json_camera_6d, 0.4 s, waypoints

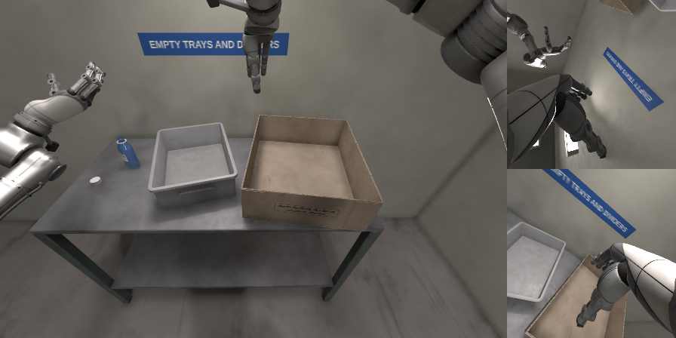R 0 -226 511, 0 76 66, -1 -66 76, 104, tips 9 -10 133, 25 112 135, 7 113 135, -11 113 131. L -477 -248 547, -13 -94 33, -99 14 1, 104, tips 9 10 133, 25 -112 135, 6 -113 135, -11 -113 131. Camera 601, 0 -75 -66
{"right": {"position": [0.000, -0.226, 0.511], "rotation": [-1.000, 0.007, -0.007, -0.010, -0.655, 0.755], "gripper": 0.104, "thumb": [0.009, -0.010, 0.133], "index": [0.025, 0.112, 0.135], "middle": [0.007, 0.113, 0.135], "ring": [-0.011, 0.113, 0.131]}, "left": {"position": [-0.477, -0.248, 0.547], "rotation": [0.050, 0.324, 0.945, -0.991, 0.135, 0.006], "gripper": 0.104, "thumb": [0.009, 0.010, 0.133], "index": [0.025, -0.112, 0.135], "middle": [0.006, -0.113, 0.135], "ring": [-0.011, -0.113, 0.131]}}

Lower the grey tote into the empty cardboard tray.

{"right": {"position": [0.000, -0.227, 0.512], "rotation": [-1.000, 0.006, -0.008, -0.010, -0.656, 0.755], "gripper": 0.104, "thumb": [0.009, -0.010, 0.133], "index": [0.025, 0.112, 0.135], "middle": [0.007, 0.113, 0.135], "ring": [-0.011, 0.113, 0.131]}, "left": {"position": [-0.522, -0.217, 0.688], "rotation": [0.201, 0.801, 0.564, -0.919, 0.354, -0.174], "gripper": 0.104, "thumb": [0.009, 0.010, 0.133], "index": [0.025, -0.112, 0.135], "middle": [0.007, -0.113, 0.135], "ring": [-0.011, -0.113, 0.131]}}
